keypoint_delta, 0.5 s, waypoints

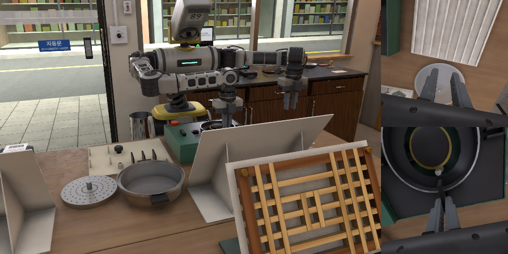R 141 456 1159, 0 100 0, 95 0 31, 5. L 410 390 1236, 0 100 1, 95 0 30, 24. Base. Camera 564, 0 36 93, 100 1 0

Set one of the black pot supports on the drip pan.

R500505499504500502496500500 L500500500
